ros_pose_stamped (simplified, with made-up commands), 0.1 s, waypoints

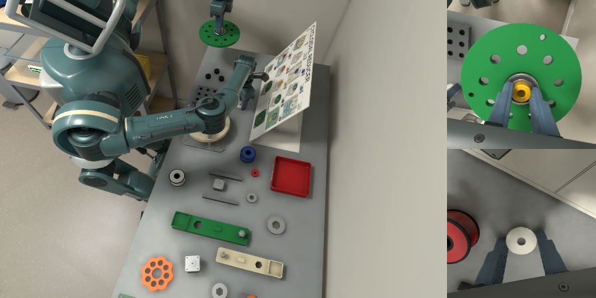R 491 101 12, 0 0 -100, 36 -93 0, 39. L 416 332 205, 0 0 -100, 33 94 -1, 23. Base. Camera 330 -622 883, 7 50 -86, 100 -8 3
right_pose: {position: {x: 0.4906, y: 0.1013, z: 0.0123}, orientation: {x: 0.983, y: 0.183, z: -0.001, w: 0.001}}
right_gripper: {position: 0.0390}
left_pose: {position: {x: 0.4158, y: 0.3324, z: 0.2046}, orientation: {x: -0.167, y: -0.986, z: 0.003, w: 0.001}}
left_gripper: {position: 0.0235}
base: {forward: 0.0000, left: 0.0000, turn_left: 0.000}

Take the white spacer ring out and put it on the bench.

right_pose: {position: {x: 0.4902, y: 0.1012, z: 0.0110}, orientation: {x: 0.982, y: 0.190, z: -0.002, w: 0.000}}
right_gripper: {position: 0.0490}
left_pose: {position: {x: 0.4159, y: 0.3318, z: 0.2059}, orientation: {x: -0.165, y: -0.986, z: 0.001, w: 0.002}}
left_gripper: {position: 0.0143}
base: {forward: 0.0002, left: 0.0005, turn_left: 0.000}
